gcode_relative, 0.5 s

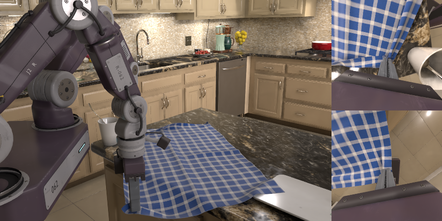R 303 9 21, 0 0 -100, 23 -97 0, 2. L 230 533 24, 0 -1 -100, -97 -23 0, 3. Camera 410 -694 480, -3 96 -28, 100 2 -3

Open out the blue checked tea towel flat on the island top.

T1 G91 G1 X0.2 Y0.2 Z-0.1 A0.0 B0.0 C0.0 S4.5
T2 G91 G1 X-0.5 Y1.5 Z1.2 A0.2 B0.2 C0.0 S38.0
